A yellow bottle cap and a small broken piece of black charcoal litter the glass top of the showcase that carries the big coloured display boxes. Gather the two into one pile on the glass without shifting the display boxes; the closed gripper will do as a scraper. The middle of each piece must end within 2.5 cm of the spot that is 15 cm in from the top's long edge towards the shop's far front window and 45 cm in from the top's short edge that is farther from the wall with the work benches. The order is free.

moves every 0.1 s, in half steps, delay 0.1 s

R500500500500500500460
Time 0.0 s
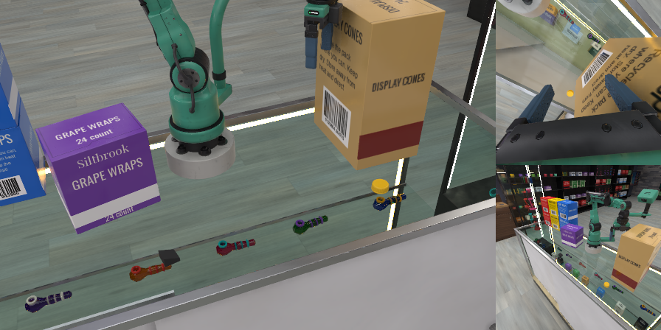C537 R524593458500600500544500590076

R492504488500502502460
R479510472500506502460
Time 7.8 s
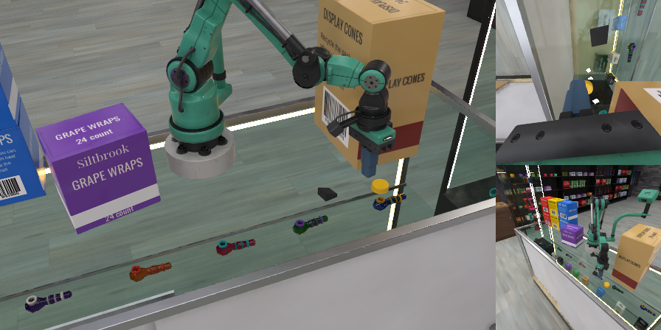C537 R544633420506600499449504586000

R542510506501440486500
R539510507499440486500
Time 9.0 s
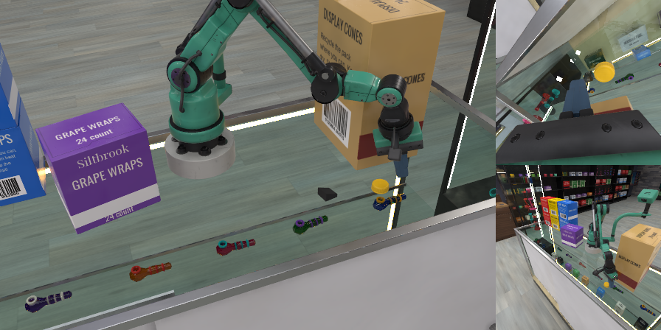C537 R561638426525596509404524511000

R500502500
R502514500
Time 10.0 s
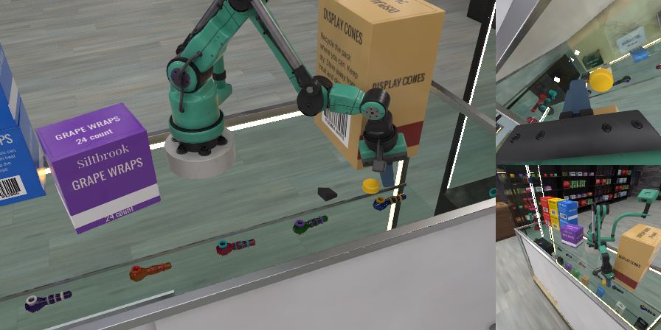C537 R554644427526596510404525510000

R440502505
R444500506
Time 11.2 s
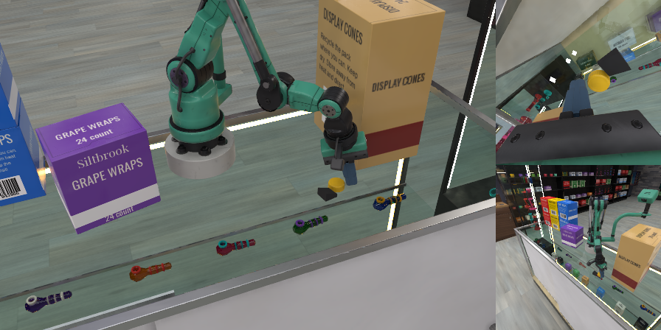C537 R539642428525596510404524510000

R520422502500500500540
R524416502500500500540
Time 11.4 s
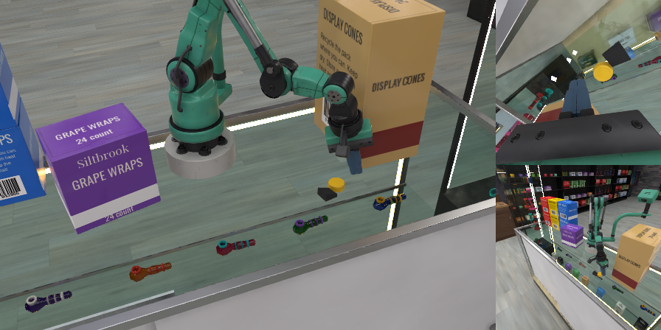C537 R541635428525596510404524510010

R528422501500500500540
R527436499500500500536
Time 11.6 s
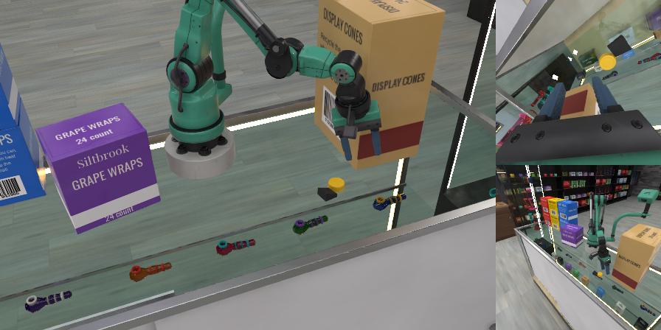C537 R543626429525596510403524510050

R521454498
R511478498
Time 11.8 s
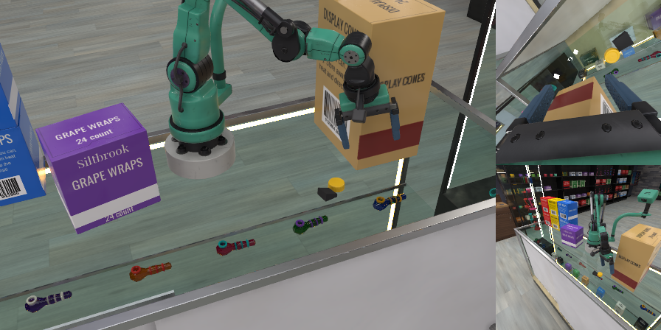C537 R546620429525596510403524510076

R504492499
hold
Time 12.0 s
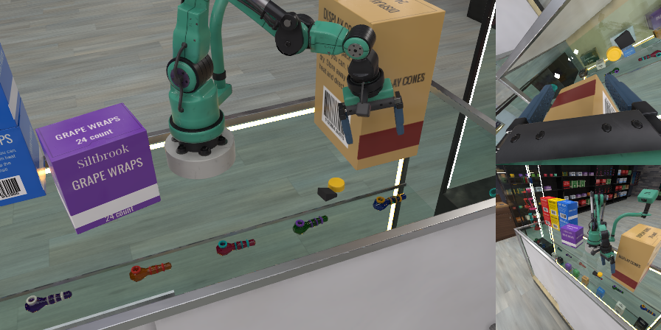C537 R547618429525596510403524510076

hold
hold
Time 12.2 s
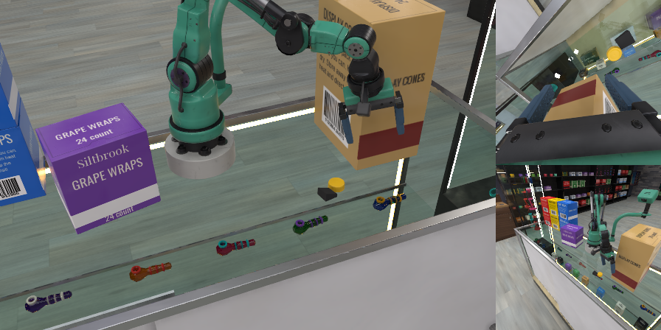C537 R547618428525596510403524510076

hold
hold
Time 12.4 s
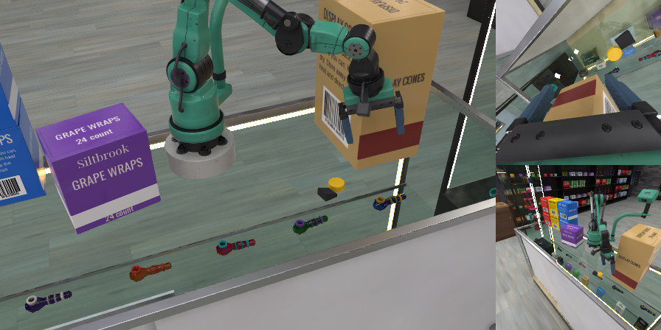C537 R547618428525596510403524510076

hold
hold
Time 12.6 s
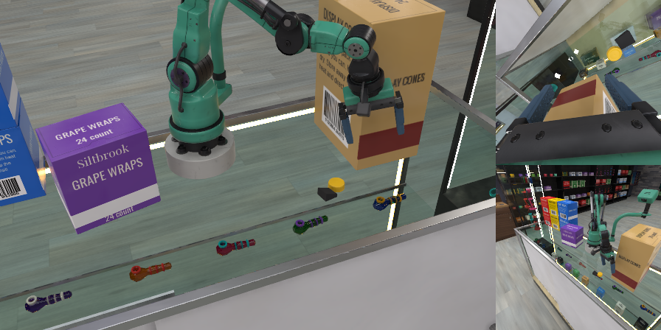C537 R547618428525596510403524510076

hold
hold
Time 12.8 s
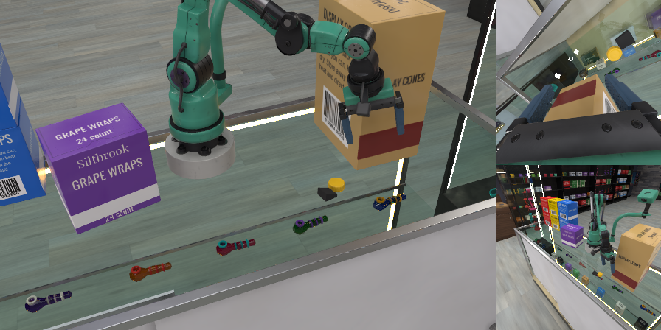C537 R547618428525596510403524510076

hold
hold
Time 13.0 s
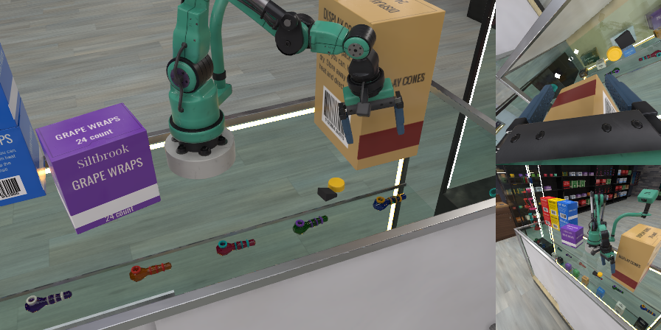C537 R547618428525596510403524510076

hold
hold
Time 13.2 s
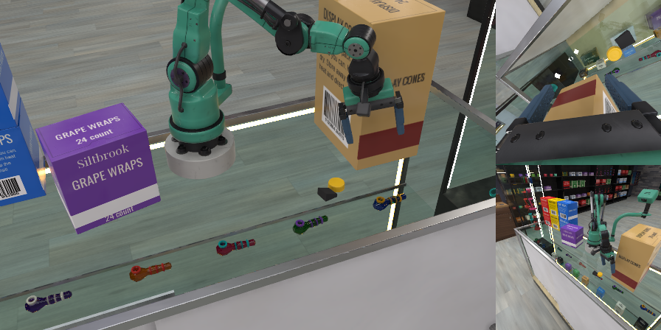C537 R547618428525596510403524510076

hold
hold
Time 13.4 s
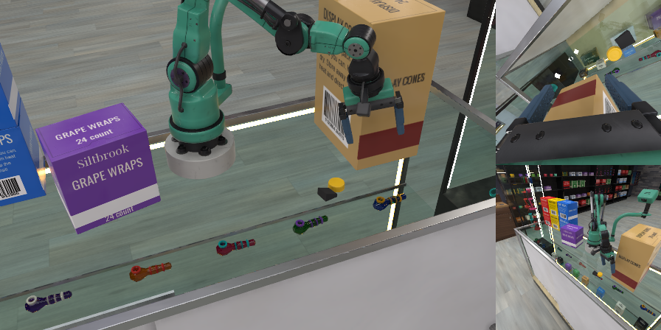C537 R547618428525596510403524510076

done
